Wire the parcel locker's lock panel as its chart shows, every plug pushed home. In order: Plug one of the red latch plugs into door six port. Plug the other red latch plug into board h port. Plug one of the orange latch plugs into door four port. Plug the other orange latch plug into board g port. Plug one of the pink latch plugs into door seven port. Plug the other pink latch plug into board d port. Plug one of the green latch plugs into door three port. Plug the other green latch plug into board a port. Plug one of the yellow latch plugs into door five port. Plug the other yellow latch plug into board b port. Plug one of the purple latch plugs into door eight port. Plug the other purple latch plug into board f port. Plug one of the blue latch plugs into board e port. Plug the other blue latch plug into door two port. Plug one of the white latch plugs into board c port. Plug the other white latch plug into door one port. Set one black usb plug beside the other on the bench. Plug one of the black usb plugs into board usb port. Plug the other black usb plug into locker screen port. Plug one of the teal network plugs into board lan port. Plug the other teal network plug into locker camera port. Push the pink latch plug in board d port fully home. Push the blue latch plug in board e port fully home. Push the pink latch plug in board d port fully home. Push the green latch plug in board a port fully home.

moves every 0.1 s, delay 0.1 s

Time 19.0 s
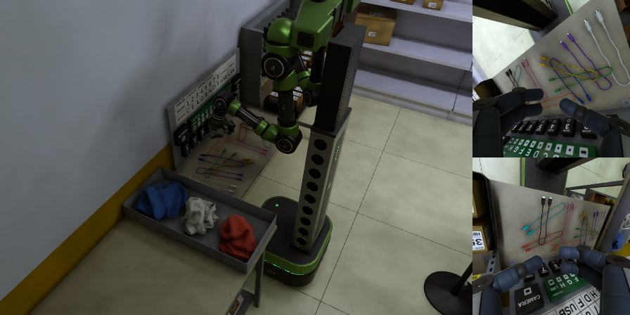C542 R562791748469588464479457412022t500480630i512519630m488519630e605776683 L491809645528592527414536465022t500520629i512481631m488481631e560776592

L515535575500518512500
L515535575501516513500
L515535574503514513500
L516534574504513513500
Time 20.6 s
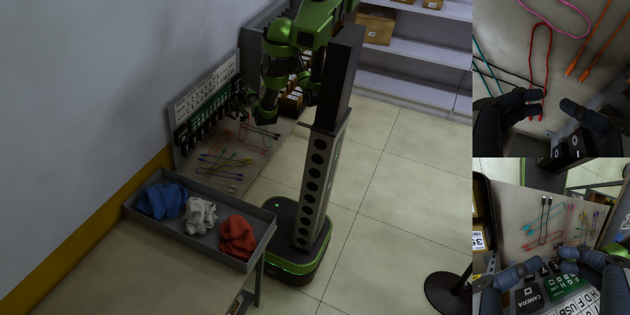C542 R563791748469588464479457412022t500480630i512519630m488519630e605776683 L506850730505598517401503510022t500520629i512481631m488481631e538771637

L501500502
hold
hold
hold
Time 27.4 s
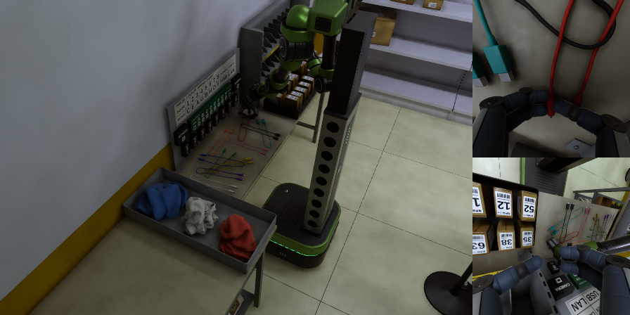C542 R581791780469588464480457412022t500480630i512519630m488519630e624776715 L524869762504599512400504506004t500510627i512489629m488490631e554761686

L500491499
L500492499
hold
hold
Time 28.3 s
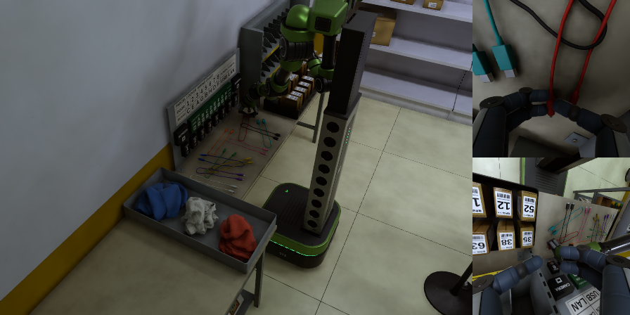C542 R581791780469588464480457412022t500480630i512519630m488519630e624776715 L524866762504599512400504506004t500510627i512489630m488490631e555764683

L508470494505500499500
L511458491510500499500
L515446488516501496500
L517437487521501494500
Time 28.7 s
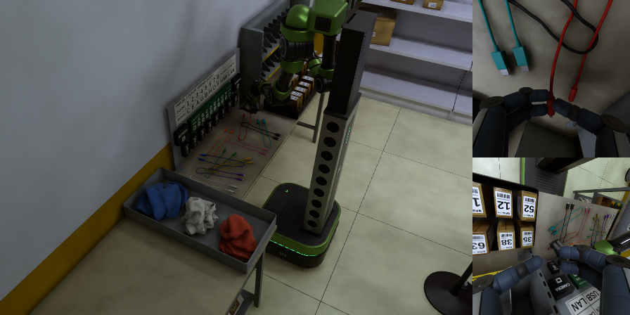C542 R581791780469588464480457412022t500480630i512519630m488519630e624776715 L527854761506598521400504507004t500510627i512489630m488490631e558772667

L519431487524502491500
L520428488524503488500
L520427489522504486500
L519427490521505486500
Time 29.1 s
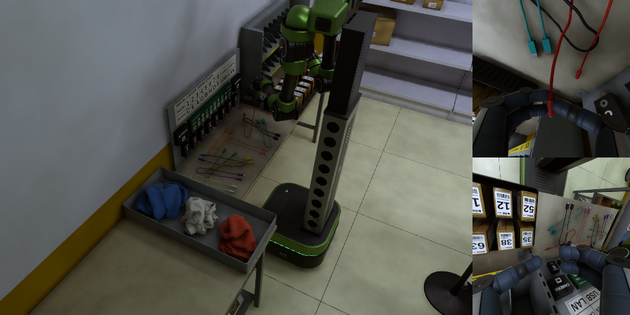C542 R581791780469588464480457412022t500480630i512519630m488519630e624776715 L534828757519586547402515513004t500510627i512489630m488490631e562777647

L518427490520507485500
L517427490520508485500
L514426490520509486500
L511426490520509487500
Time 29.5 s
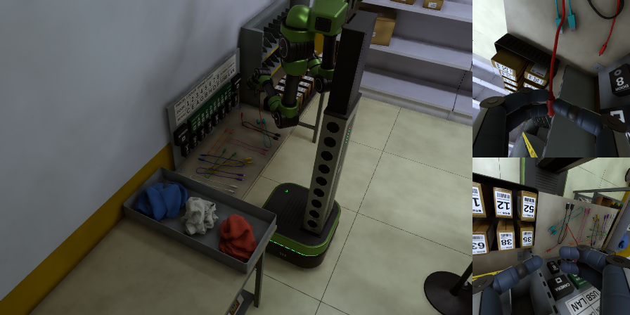C542 R581791780469588464480457412022t500480630i512519630m488519630e624776716 L539807755535572561406525524004t500510627i512489630m488490631e564778636

L507426490521509489500
L504426489521509490500t500493497i500507497m500508496
L502426489522509492500t500496498i500505498m500506497
L500426489522509494500t500498500i500503499m500504498
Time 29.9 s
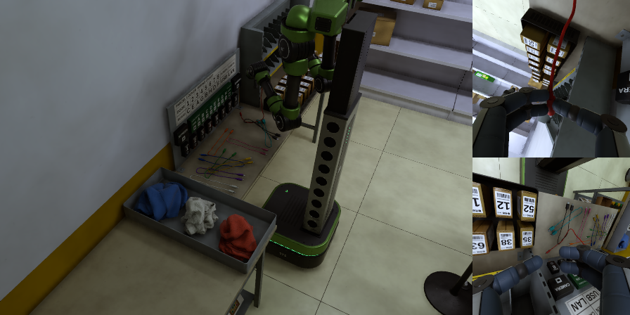C542 R581791780469588464480457412022t500480630i512519630m488519630e624776716 L541782752548551571412529539004t500510627i512489630m488490631e566778633

L499427489522509496500
L498427489522509498500
L498426489522509500500
L497426490521509502500t500496498
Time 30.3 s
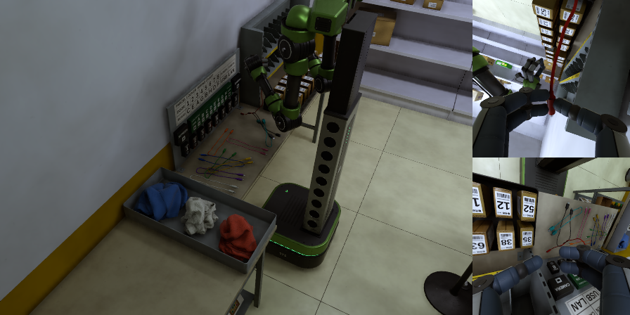C542 R581791780469588464480457412022t500480630i512519630m488519630e624776716 L540758749557532576418520554005t500511628i512489630m488490631e565778634

L496425491521508505500i500504498m500505498
L495426493519506506500t500495497m500505497
L494425494514504505500
L493426496t500494497i500505498m500506497
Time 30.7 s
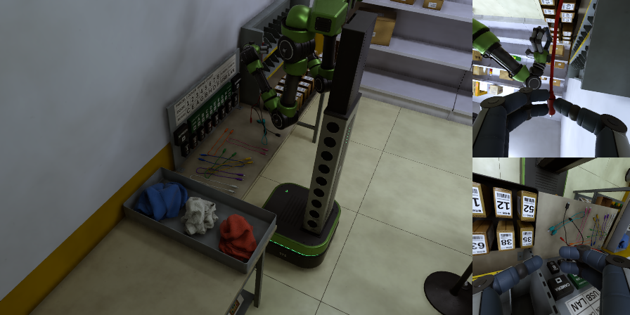C542 R581791780469588464480457412022t500480630i512519630m488519630e624776716 L539733747561519577422503562004t500511628i512489630m488490631e560778641

L492431497
L492437498t500493496i500506497m500507496
L493448498
L495460498t500492496i500507496m500508496
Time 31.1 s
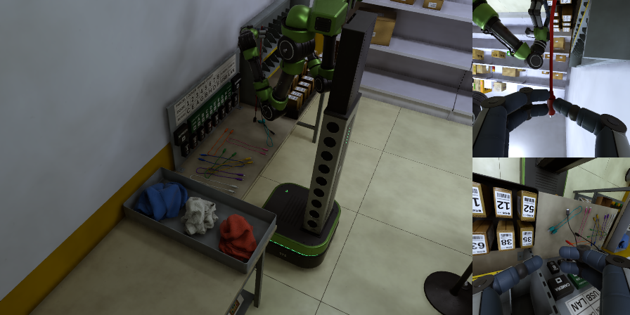C542 R581791780469588464480457412022t500480630i512519630m488519630e624776715 L536712746562517577422500563004t500510628i512489631m488490631e547774656

L498475498
L500487498t500492495i500508495m500509495
hold
Lt500491494i500509495m500510494
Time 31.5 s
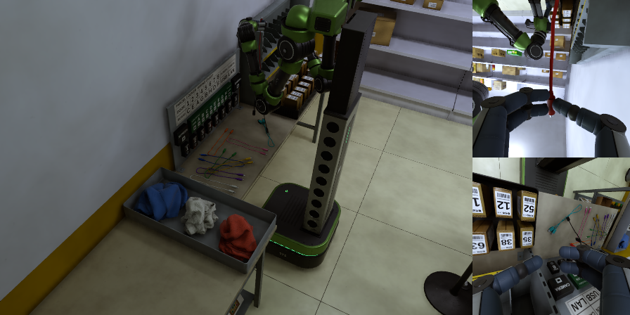C542 R581791780469588464480457412022t500480630i512519630m488519630e624776715 L535706746562517577422501563003t500510627i512489631m488490631e542771660

hold
hold
hold
hold
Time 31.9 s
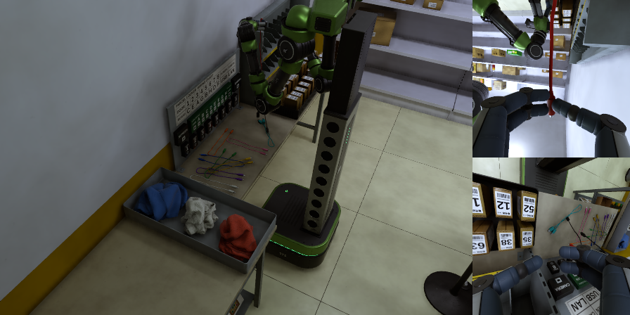C542 R581791780469588464480457412022t500480630i512519630m488519630e624776715 L535706746562517577422501563002t500509627i512490631m488490631e542771660

hold
hold
hold
hold
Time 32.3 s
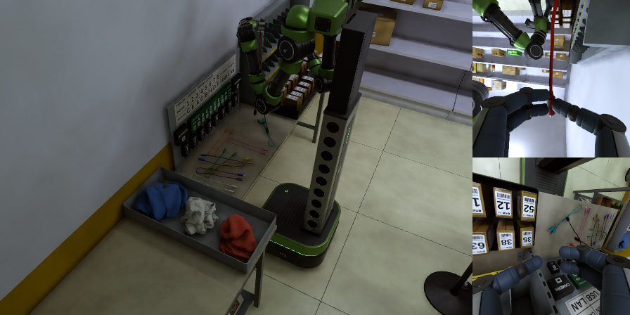C542 R581791780469588464480457412022t500480630i512519630m488519630e624776715 L535706746562517577422501563002t500509627i512490631m488490631e542771660

hold
hold
hold
hold
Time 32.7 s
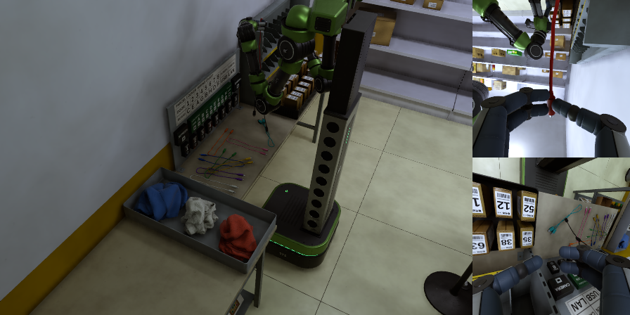C542 R581791780469588464480457412022t500480630i512519630m488519630e624776715 L535706746562517577422501563002t500509627i512490631m488490631e542771660

hold
hold
hold
hold
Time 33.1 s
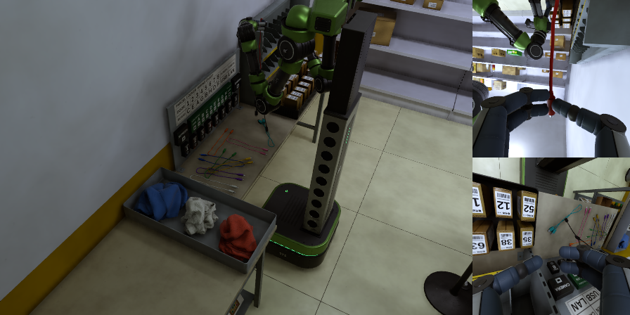C542 R581791780469588464480457412022t500480630i512519630m488519630e624776715 L535706746562517577422501563002t500509627i512490631m488490631e542771660

hold
hold
hold
hold
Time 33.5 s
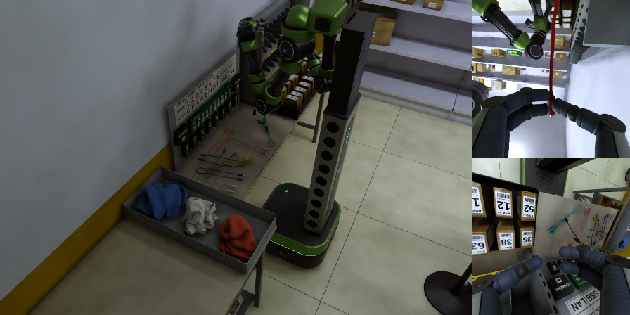C542 R581791780469588464480457412022t500480630i512519630m488519630e624776715 L535706746562517577422501563002t500509627i512490631m488490631e542771660

hold
hold
hold
hold
